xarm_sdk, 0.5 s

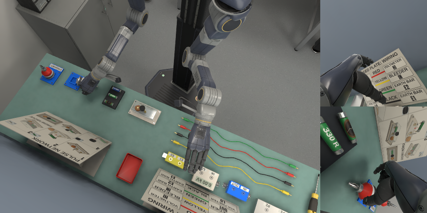R 485 -286 59, 2 -67 -75, 97 19 -15, 53, tips 15 0 125, 15 91 126, 6 44 75, -10 41 66, -22 39 60. L 506 382 322, 46 19 -87, -80 -33 -50, 96, tips 15 12 123, 21 -106 124, 4 -106 125, -13 -107 122, -28 -104 102. Base. Camera 655 374 1181, -26 -22 -94, -60 80 -2
right.set_servo_cartesian([485.3, -286.1, 58.7, -168.5, 40.4, 108.8])
right.set_gripper_position(468)
right.move_thumb(15.1, -0.5, 124.6)
right.move_index(15.3, 90.9, 126.0)
right.move_middle(5.9, 43.8, 74.5)
right.move_ring(-10.3, 40.5, 66.2)
right.move_little(-21.5, 39.4, 60.0)
left.set_servo_cartesian([506.1, 381.7, 322.3, -150.1, 0.1, -67.7])
left.set_gripper_position(850)
left.move_thumb(15.1, 12.0, 123.1)
left.move_index(21.1, -105.7, 124.2)
left.move_middle(4.0, -106.2, 125.3)
left.move_ring(-12.5, -106.9, 121.5)
left.move_little(-28.1, -104.4, 102.2)
base.move(0.0, 0.0, 0.0)

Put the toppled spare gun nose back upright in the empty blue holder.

right.set_servo_cartesian([464.2, -283.4, 47.7, -175.9, 32.4, 112.5])
right.set_gripper_position(227)
right.move_thumb(15.1, 19.4, 124.5)
right.move_index(15.3, 73.3, 125.9)
right.move_middle(5.9, 43.9, 74.5)
right.move_ring(-10.4, 40.5, 66.3)
right.move_little(-21.3, 39.4, 60.0)
left.set_servo_cartesian([505.6, 381.8, 322.5, -150.0, 0.1, -67.7])
left.move_thumb(15.0, 11.9, 123.1)
base.move(0.1, -0.1, 0.0)
